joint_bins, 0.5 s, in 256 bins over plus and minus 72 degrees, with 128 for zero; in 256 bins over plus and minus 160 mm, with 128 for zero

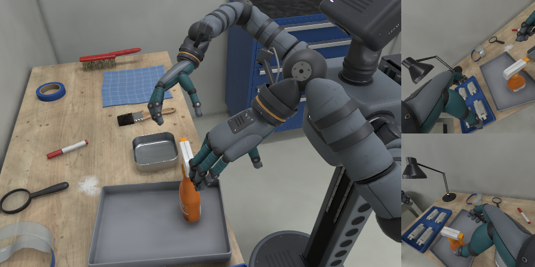R joints -52 131 70 103 111 -39 63, 489 -38 279, -5 69 -72, 100 8 0, 80, tips 15 -1 124, 21 94 125, 4 93 125, -13 92 122, -28 93 108. L joints 116 50 -68 100 85 -104 48, 441 196 320, 0 0 -100, -100 0 0, 96, tips 15 12 123, 21 -106 124, 4 -106 125, -13 -107 122, -28 -104 102. Torso joints 730. Camera 579 579 754, -17 -74 -65, -97 24 -1

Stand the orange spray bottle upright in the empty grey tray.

132 122 127 126 137 122 117 255 128 124 128 128 133 127 128 134 128 128 136 128 128 134 125 128 128 128 128 128 128 128 255 128 128 128 128 128 128 128 128 128 128 128 128 128 128 128 128
